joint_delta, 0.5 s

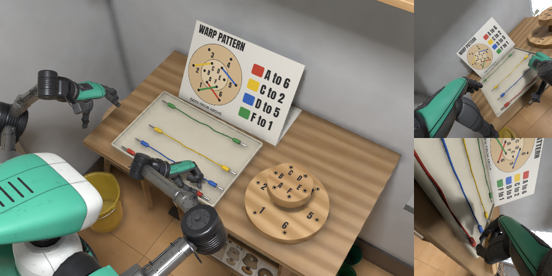R joints 112 10 -108 101 -129 101 -112, 525 -24 45, 11 -63 -76, 98 18 0, 1, tips 16 35 123, 16 58 124, 6 43 72, -10 40 64, -21 39 58. L joints 80 63 -18 130 80 -115 49, 418 255 275, 0 0 -100, -100 0 0, 96, tips 15 12 123, 21 -106 124, 4 -106 125, -13 -107 122, -28 -104 102. Torso joints 157. Base. Camera 60 -647 1356, 38 45 -80, 72 -69 -5

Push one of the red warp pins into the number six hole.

R490498489496491492509510t499493502i498507502m500500502r500500502l500500501
